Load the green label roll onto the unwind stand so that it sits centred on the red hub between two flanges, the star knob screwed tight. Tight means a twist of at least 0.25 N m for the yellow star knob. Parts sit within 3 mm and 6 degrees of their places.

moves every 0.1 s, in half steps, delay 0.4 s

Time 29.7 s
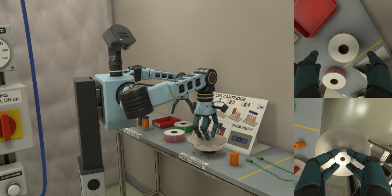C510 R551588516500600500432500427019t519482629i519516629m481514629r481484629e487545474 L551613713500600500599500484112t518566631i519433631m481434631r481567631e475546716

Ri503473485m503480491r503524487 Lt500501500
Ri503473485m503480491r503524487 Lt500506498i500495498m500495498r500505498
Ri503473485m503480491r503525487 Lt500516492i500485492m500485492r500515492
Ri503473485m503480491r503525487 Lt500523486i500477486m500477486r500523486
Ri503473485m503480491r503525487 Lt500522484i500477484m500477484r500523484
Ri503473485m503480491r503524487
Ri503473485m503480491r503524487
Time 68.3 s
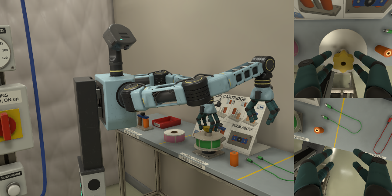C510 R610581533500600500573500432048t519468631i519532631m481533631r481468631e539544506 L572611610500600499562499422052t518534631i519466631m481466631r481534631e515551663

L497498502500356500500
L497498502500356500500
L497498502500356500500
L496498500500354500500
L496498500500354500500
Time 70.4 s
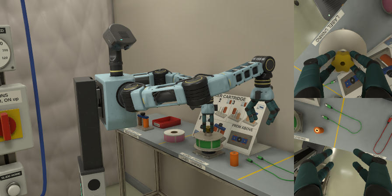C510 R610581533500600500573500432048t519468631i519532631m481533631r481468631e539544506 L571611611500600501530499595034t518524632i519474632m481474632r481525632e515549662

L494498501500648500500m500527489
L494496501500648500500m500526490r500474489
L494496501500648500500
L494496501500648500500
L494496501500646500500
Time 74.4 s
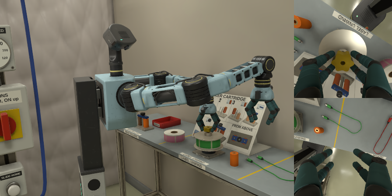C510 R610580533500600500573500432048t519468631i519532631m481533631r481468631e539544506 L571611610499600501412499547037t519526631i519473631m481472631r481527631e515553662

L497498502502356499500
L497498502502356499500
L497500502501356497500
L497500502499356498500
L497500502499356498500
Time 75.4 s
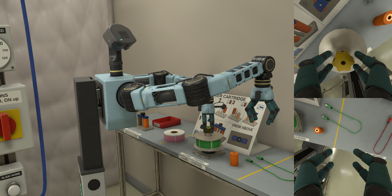C510 R610581533500600500573500432048t519468631i519532631m481533631r481468631e539544506 L572611610500600499495499400053t518535631i519466631m481466631r481534632e515552662

L497498502500356500500
L496498500500356500500
L498498501500356500500
L497498502500356500500
L497498502500356500500
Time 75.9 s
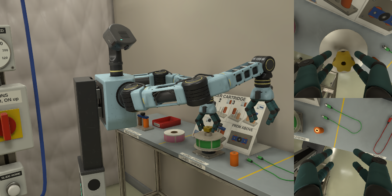C510 R610581533500600500573500432048t519468631i519532631m481533631r481468631e539544506 L572611610500600500587500450053t518535631i519466631m481466631r481534632e515551663

L497498502500354500500
L497498502500354500500
L496498500500356500500
L496498500500356500500
L496498500500382500500
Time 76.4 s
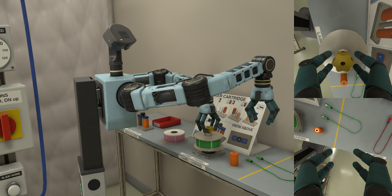C510 R610581533500600500573500432048t519468631i519532631m481533631r481468631e539544506 L571611611501600500584499554053t518535631i519466631m481466631r481534632e515550663

L497498502500428500500
hold
hold
hold
hold
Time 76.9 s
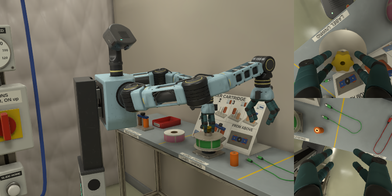C510 R610581533500600500573500432048t519468631i519532631m481533631r481468631e539544506 L571611611500600501499499600053t518535631i519466631m481466631r481534632e515548662

hold
hold
L497502502
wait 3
L497498499500506500500t500494500i500506500m500506500r500494500
L497498499500522500500t500488500i500512500m500512500r500488500
L496500500500562500500t500488500i500512500m500512500r500488500
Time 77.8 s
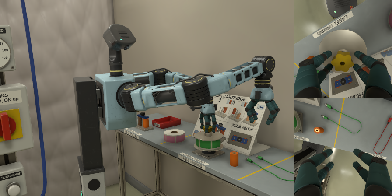C510 R610581533500600500573500432048t519468631i519532631m481533631r481468631e539544506 L571611611500600501492499600053t518535631i519466631m481466631r481534632e515548662

L497500502500604500500t500489500i500512500m500512500r500489500
L495500503500632500500t500497499i500506498m500507498r500492498
L495500503500644500500t500491497i500515495m500517494r500482494
L497500502500648500500t500485494i500525490m500526489r500473489
L497500502500648500500t500485494r500474489
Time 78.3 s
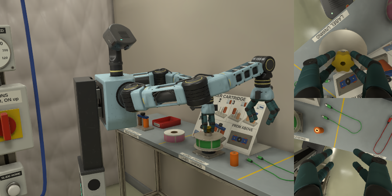C510 R610581533500600500573500432048t519468631i519532631m481533631r481468631e539544506 L571611611500600501514499599033t518524631i519475631m481474632r481526632e515549662

L497500502500648500500i500523491
L497498502500646500500
L497498502500646500500
L497498502500646500500
L497498502499648498500
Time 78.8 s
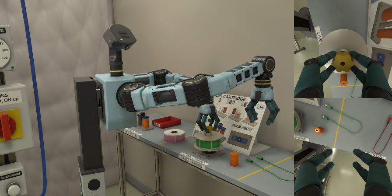C510 R610581533500600500573500432048t519468631i519532631m481533631r481468631e539544506 L572612611500600500594499534029t519523630i519477631m481476631r481524631e515550662

L495498503499648498500
L495498503500648500500
L495498503500648500500
L494498501500646500500
L494498501500646500500
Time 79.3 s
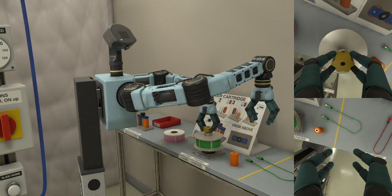C510 R610581533500600500573500432048t519468631i519532631m481533631r481468631e539544506 L572612610500600500573500431029t519523630i519477631m481476631r481524631e515551662

L494498501500646500500
L494496501500648500500
L495498503498648501500
L495498503498648501500
L495498503500648500500
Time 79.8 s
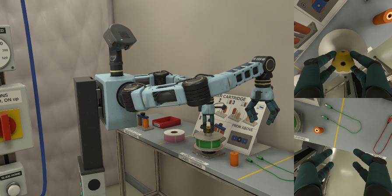C510 R610581533500600500573500432048t519468631i519532631m481533631r481468631e539544506 L572612609500600500471500404029t519523630i519477631m481476631r481524631e515552662

L495498503500646500500
L495498503500646500500
L495498503500638500500
L495498503500598500500
L495498503500552500500
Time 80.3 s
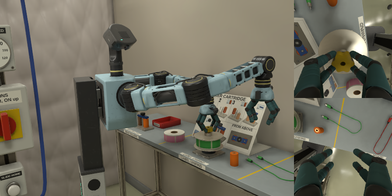C510 R610581533500600500573500432048t519468631i519532631m481533631r481468631e539544506 L571612609499600500401500484029t519523630i519477631m481476631r481524631e515553662

hold
hold
hold
L495498503500496500500t499490497i501518494m501519493r501481493
L495498503500490500500t500497499i500506498m500507498r500493498
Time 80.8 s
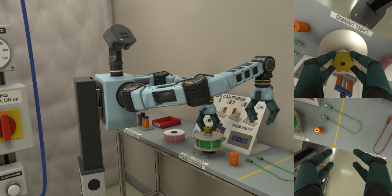C510 R610581533500600500573500432048t519468631i519532631m481533631r481468631e539544506 L571612610500600501418500557029t519523630i519477631m481476631r481524631e515553662

L495498503500482500500t500501500i500499500m500499500r500501500
L497498502500468500500t500503500i500497500m500497500r500503500
L497498502500430500500t500505500i500496500m500496500r500505500
L497498502500392500500t500510501i500491500m500492500r500510500
L497498502500368500500i500490500m500492500
L497498502500358500500i500494500m500495500r500505500
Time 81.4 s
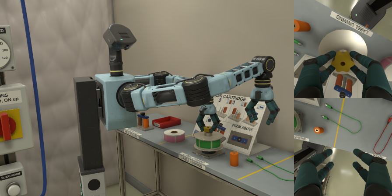C510 R610581533500600500573500432048t519468631i519532631m481533631r481468631e539544506 L571612610500600501416500554032t519523630i519475631m481474631r481525631e515553663

L497498502500356500500i500498500
L497498502500356500500
L497498502499356498500
L498498501499356498500
L498500501500356500500
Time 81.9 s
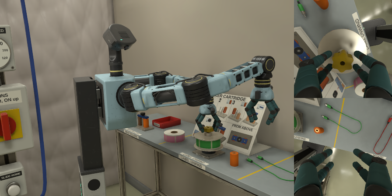C510 R610581533500600500573500432048t519468631i519532631m481533631r481468631e539544506 L571612610499600500402499481052t519534631i519466631m481466631r481534631e515553662

L498500501500356500500
L496500500500356500500
L496498500500356500500
L497498502500354500500
L497498502500354500500
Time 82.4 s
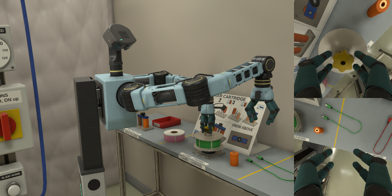C510 R610581533500600500573500432048t519468631i519532631m481533631r481468631e539544506 L572612609500600499472499404052t519534631i519466631m481466631r481534631e515552662

L497498502500356500500
L497498502500356500500
L497498502500356500500
L497498502500356500500e502490492
L497500502500356500500
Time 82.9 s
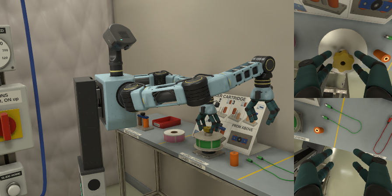C510 R610581533500600500573500432048t519468631i519532631m481533631r481468631e539544506 L572612610500600499572499431052t519534631i519466631m481466631r481534631e515552662

L498498501500356500500
L497500502500356500500
L496498500500354500500
L496498500500354500500
L497498502500364500500
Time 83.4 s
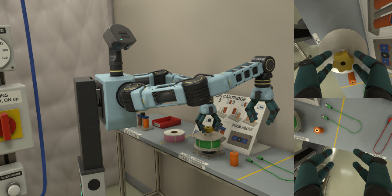C510 R610581533500600500573500432048t519468631i519532631m481533631r481468631e539544506 L572612610501600500595499532052t519534631i519466631m481466631r481534631e515550662

L498498501500404500500
hold
L497498502498484501500
hold
L497500502
